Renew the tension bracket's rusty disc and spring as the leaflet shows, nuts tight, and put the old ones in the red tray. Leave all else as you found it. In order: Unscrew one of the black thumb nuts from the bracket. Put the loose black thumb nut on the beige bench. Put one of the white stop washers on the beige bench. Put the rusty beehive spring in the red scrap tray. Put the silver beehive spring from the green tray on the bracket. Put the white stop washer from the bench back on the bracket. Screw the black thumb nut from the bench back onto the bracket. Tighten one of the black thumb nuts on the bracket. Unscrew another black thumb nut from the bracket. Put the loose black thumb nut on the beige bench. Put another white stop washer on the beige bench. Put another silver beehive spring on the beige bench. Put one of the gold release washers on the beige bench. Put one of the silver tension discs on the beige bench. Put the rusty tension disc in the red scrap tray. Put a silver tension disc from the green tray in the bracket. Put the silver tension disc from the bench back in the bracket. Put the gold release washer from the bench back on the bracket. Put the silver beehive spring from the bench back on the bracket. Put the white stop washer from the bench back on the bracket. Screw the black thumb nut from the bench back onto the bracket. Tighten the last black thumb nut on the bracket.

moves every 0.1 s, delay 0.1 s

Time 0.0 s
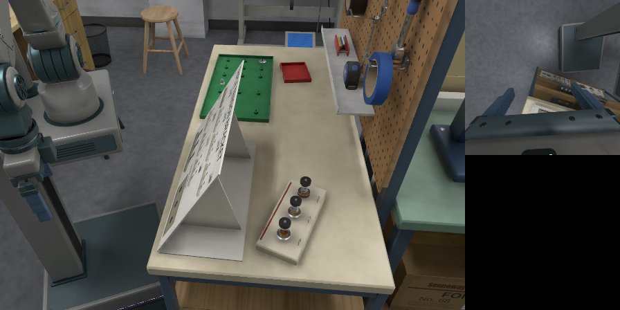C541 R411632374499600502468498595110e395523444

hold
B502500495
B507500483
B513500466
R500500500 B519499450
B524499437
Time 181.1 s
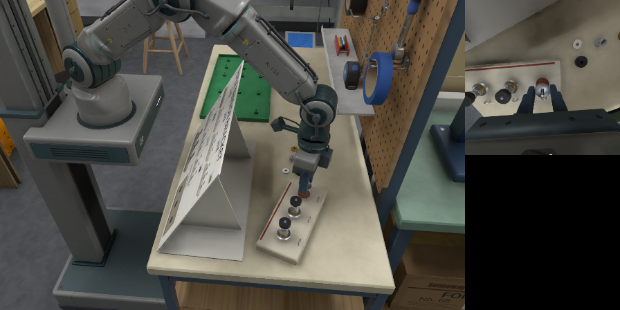C541 R545665411500600502545498589028e476556433

R498476510
R497481521
R496493536
R495506547
R495514553
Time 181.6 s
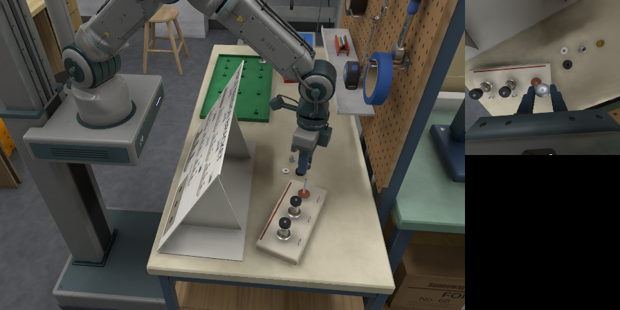C541 R543656421500600502545498589028e473547441

R495516555
R494517555
R493517554
R494517554e508500522
R495517552
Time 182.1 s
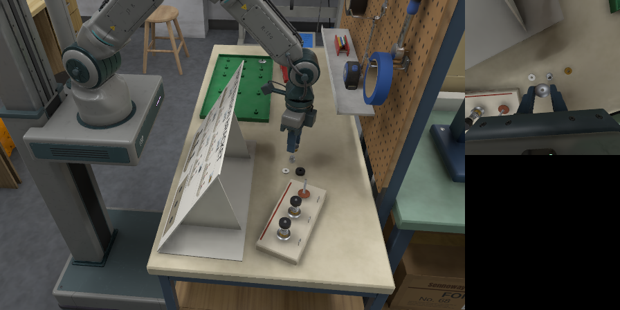C541 R540665450500600501545499589028e476546453

R496518545
R496518535
R497515521
R499512509
R500507502
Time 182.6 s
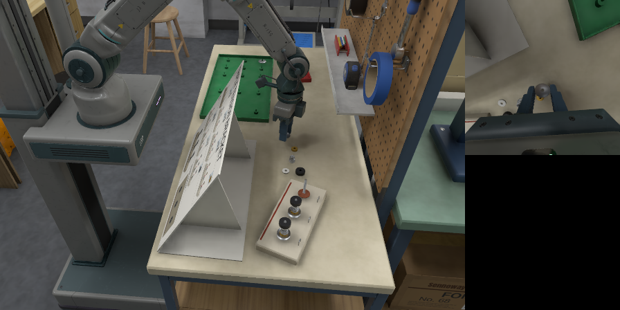C541 R538673468500600501545499589028e481549461

R500502501
hold
R500499500
hold
R500504499
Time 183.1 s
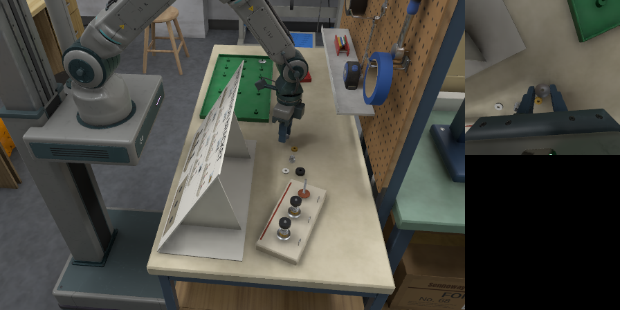C541 R538675468500600502545498589028e481549461

R500508500
R500511500
R500511500
R499509500
R500506500
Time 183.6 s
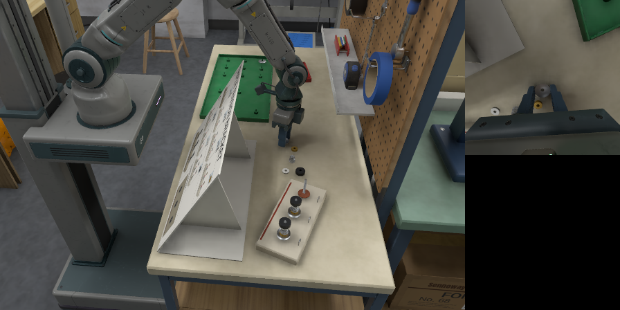C541 R538679468500600502545498589028e483551461

hold
R500501499
hold
hold
R500500500500500500514
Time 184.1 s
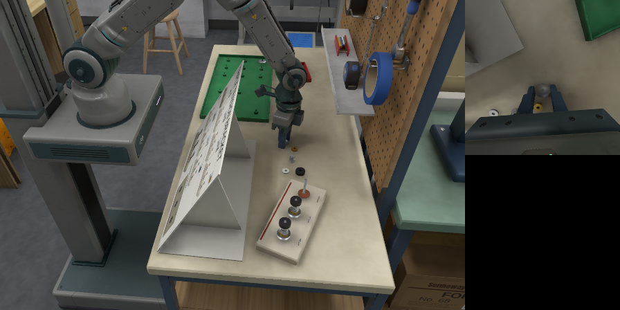C541 R538680468500600502545498589028e484552461

R500500500500500500510
R500499500
R500494500
R501486498
R502476489
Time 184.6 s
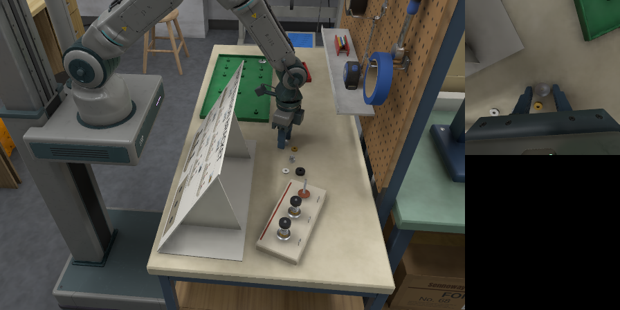C541 R539678468500600502545498590038e483551461

R502470478
R503472464
R505478454
R506482448
R505483447
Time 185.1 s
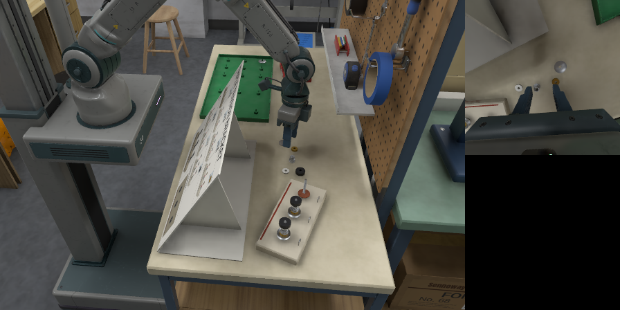C541 R540666452500600502545498590038e477546454

R505483447
R506484447
R506485447e494506474
R505486449
R504490456
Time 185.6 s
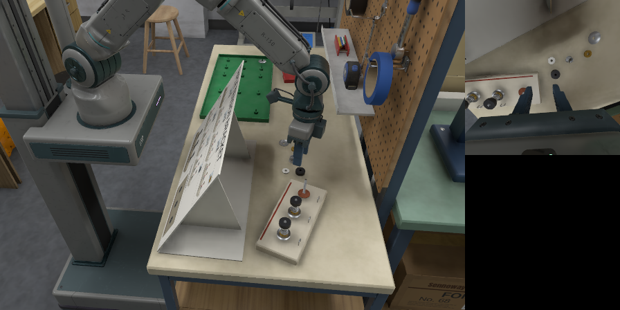C541 R543657422500600502545498589038e472548439

R504496465
R503503477
R501506488
R500505496
hold
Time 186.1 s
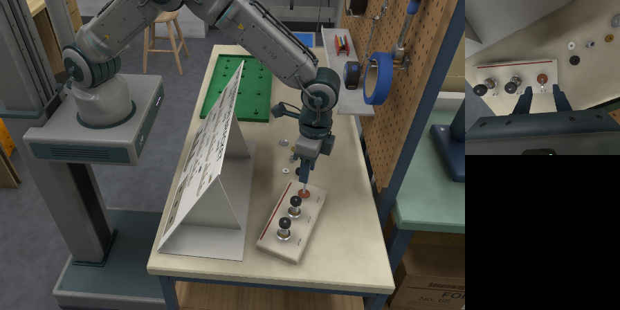C541 R544657411500600502545498590038e473551434

hold
hold
R500506500
R500513500
R500523500
R501529501
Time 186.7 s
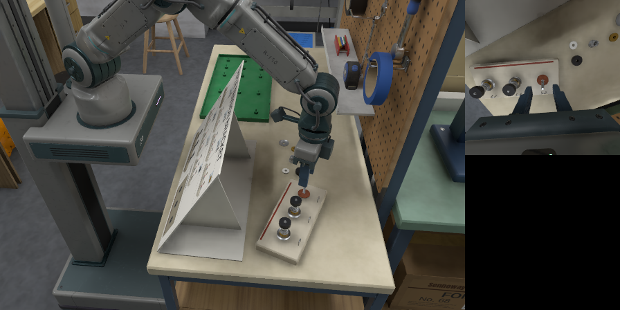C541 R544662411500600502545498590038e475554433

R500529501
R499524500
R499516500
R500510500
R501504500
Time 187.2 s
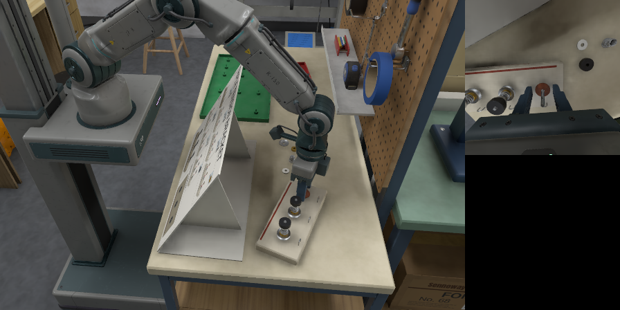C541 R544673411500600502545498589038e478559432

hold
R500500500
hold
R500500500500500500470
hold
hold
